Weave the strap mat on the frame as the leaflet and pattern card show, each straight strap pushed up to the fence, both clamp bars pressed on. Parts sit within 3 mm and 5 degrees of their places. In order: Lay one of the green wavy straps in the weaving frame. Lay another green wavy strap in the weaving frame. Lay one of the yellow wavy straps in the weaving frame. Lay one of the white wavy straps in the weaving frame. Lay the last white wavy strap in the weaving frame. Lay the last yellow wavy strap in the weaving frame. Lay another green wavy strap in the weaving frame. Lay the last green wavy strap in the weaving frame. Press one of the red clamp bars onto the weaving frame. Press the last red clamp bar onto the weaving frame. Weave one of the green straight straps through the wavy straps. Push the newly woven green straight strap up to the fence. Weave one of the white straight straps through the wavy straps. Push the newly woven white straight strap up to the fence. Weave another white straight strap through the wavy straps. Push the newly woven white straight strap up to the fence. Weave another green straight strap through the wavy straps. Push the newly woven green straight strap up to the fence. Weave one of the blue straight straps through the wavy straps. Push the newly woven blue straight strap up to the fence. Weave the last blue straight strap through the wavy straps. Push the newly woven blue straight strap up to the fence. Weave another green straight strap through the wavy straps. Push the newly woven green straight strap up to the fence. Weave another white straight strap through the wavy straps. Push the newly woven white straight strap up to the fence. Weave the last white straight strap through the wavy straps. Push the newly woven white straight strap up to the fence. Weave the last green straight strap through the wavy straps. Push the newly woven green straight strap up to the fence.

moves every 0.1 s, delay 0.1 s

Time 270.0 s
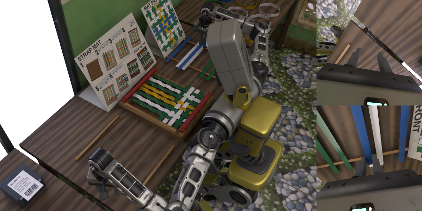C549 R562791616500600500417500556018e627747583 L454777387500600500401500511050e510753354

R514497468
R511499466
R507500465
R499501470
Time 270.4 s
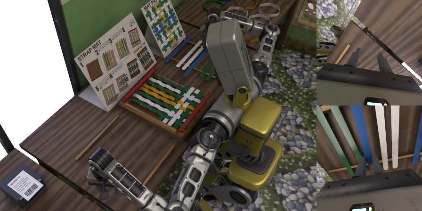C549 R569790600500600500418500557018e637748580 L454777387500600500401500511050e510753354

R492502477
R489502483
R491502487
R495501493
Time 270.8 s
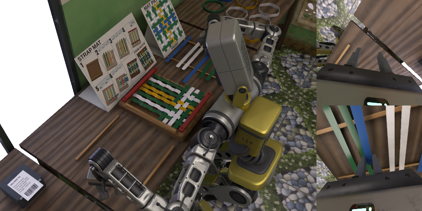C549 R567790590500600500418500557018e637748579 L454777387500600500401500511050e510753354

hold
R500500500
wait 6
R498500498
R497500497500499500500
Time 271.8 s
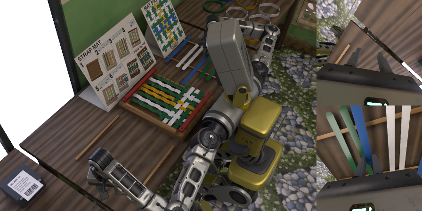C549 R565790588500600499418500557018e636748580 L454777387500600500401500511050e510753354

R496501496
R496501496
hold
R499500499
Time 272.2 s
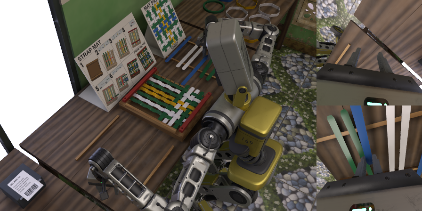C549 R564791587500600499417500556018e635748580 L454777387500600500401500511050e510753354

hold
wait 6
R499500499
R498500497
R497500495500499500500
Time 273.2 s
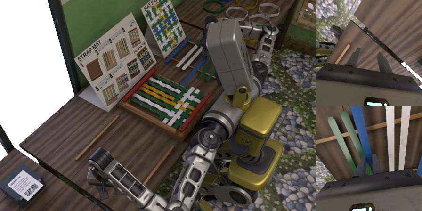C549 R563791586500600499417500556018e635748581 L454777387500600500401500511050e510753354

R497500495
R498500495
R498500495
R497500495
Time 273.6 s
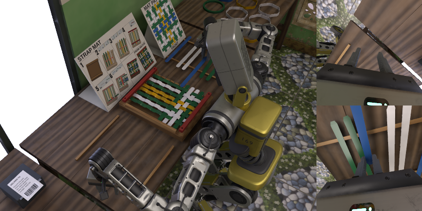C549 R562791584500600499417500555018e634748581 L454777387500600500401500511050e510753354

R496500495
R496500495e497496501 Le499500500
R497500495
R497499495
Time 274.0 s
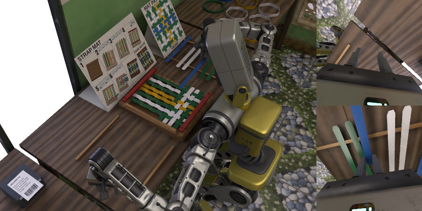C549 R561791581500600499417500555018e632747581 L454777387500600500401500511050e510753354

R497500495
R497500495
R497500496
R497500496
